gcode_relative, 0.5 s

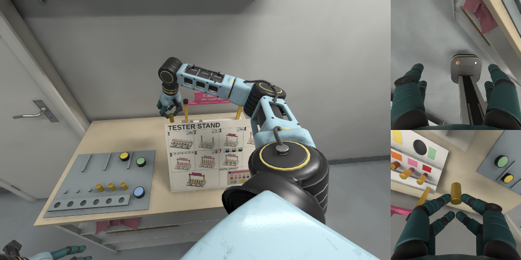R 548 -416 233, 28 -8 -96, 33 94 2, 15, tips 19 -15 131, 19 16 131, -19 7 128, -19 -10 129. L 383 149 119, 0 0 -100, 0 -100 0, 112, tips 19 66 131, 19 -66 131, -19 -66 131, -19 66 131. Base. Head -50 45. Camera 106 -64 666, 45 -55 -70, -77 -64 0

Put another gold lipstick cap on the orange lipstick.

T1 G91 G1 X-48.6 Y-104.3 Z-46.6 A-4.1 B-5.5 C-15.9 S0.3
